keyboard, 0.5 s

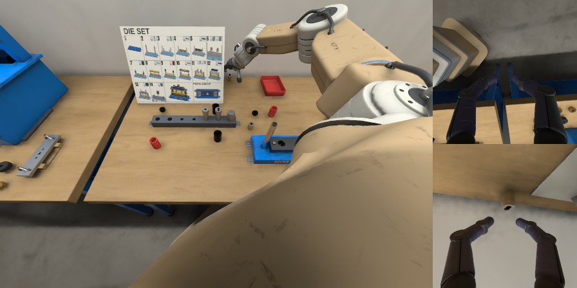R 79 428 765, -14 67 73, -98 0 -19, 39, tips 0 -28 146, 0 28 147. L -495 360 -109, 0 100 0, -100 0 6, 24, tips 0 20 146, 0 -20 147. Base. Head -41 56. Camera 486, 0 83 55, 100 0 0

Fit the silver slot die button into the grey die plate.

R> a1
